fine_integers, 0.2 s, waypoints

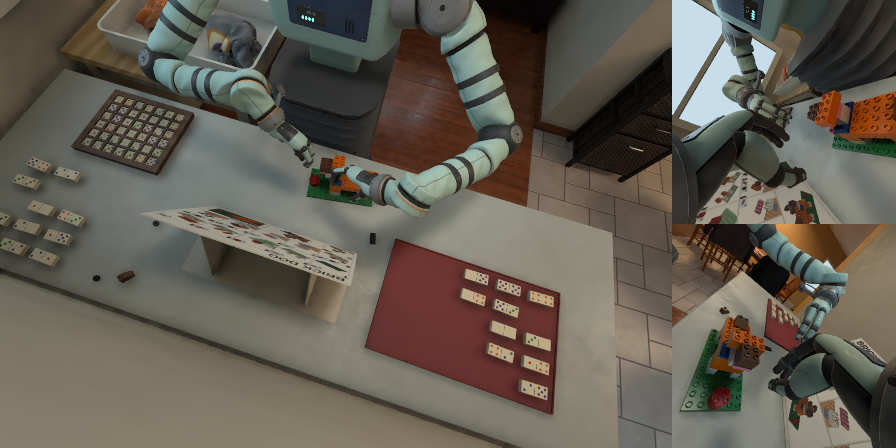R 337 24 890, 3 24 -97, 38 90 23, 7, tips 13 30 104, 18 49 106, 4 50 105. L 395 144 907, 8 -38 -92, 45 84 -31, 42, tips 12 -12 104, 17 -66 105, 3 -66 105. Base. Camera 777 199 1597, -39 -6 -92, -30 95 6
33670,2437,89024,-6076,-30437,-3733,740,1300,2952,10426,1774,4937,10559,375,4967,10481,39531,14444,90652,6562,28515,-5425,4170,1209,-1204,10434,1727,-6646,10528,329,-6622,10486,0,0,0

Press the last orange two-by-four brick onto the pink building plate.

32981,3892,88972,-4195,-30836,-3162,753,1306,2925,10432,1770,4958,10470,376,4991,10472,40710,15393,90815,4536,28802,-5960,4222,1223,-1173,10435,1724,-6663,10529,332,-6628,10482,3,-3,0
